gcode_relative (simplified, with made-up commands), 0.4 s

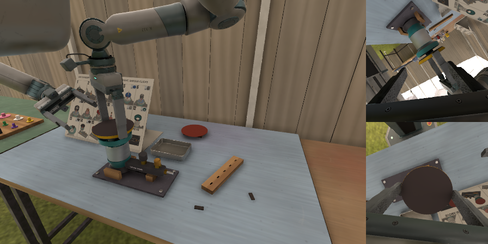R 306 33 174, 0 1 -100, 46 89 1, 128. L 315 179 190, -17 -97 -19, 88 -24 42, 103. Base. Camera -105 -379 431, 83 36 -42, 39 -92 -2

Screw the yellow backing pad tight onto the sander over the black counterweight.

T1 G91 G1 X-0.1 Y-0.2 Z0.0 A0.1 B-0.1 C-0.9 S119.5
